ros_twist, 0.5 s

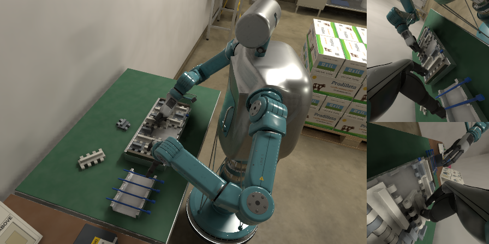R 439 -3 88, 52 -14 -84, 28 96 2, 1, tips 15 35 124, 16 57 125, 7 45 63. L 440 273 127, 42 1 -91, 0 100 1, 96, tips 15 12 123, 21 -106 124, 4 -106 125. Base. Camera 370 902 911, -4 -74 -67, -100 -2 8

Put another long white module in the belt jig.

right_twist: {linear: {x: 0.001, y: 0.000, z: -0.026}, angular: {x: 0.02, y: -0.01, z: 0.00}}
right_gripper: {position: 0.001}
right_thumb: {thumb_x: 0.000, thumb_y: 0.000, thumb_z: 0.000}
right_index: {index_x: 0.000, index_y: 0.000, index_z: 0.000}
right_middle: {middle_x: 0.000, middle_y: 0.000, middle_z: 0.000}
left_twist: {linear: {x: 0.000, y: 0.000, z: 0.000}, angular: {x: 0.00, y: 0.00, z: 0.00}}
left_gripper: {position: 0.096}
left_thumb: {thumb_x: 0.000, thumb_y: 0.000, thumb_z: 0.000}
left_index: {index_x: 0.000, index_y: 0.000, index_z: 0.000}
left_middle: {middle_x: 0.000, middle_y: 0.000, middle_z: 0.000}
cmd_vel: {linear: {x: 0.000, y: 0.000}, angular: {z: 0.000}}
